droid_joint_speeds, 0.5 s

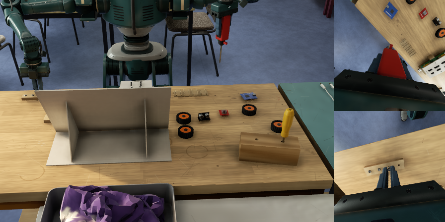R joints 63 85 -77 115 -98 78 30, 356 -403 40, 0 0 -100, -2 100 0, 8. L joints 42 95 -13 128 -67 110 75, 275 376 264, 0 0 -100, 58 -81 0, 42. Torso joints 403. Base. Camera 1806 93 844, -84 3 -54, 3 100 0

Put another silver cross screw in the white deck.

[0.30, -0.14, 0.02, 0.24, 0.12, 0.32, 0.35, 0.95, 0.00, 0.02, -0.02, 0.01, 0.00, -0.03, -0.01, 0.71, 0.003, 0.000, 0.000, 0.000]
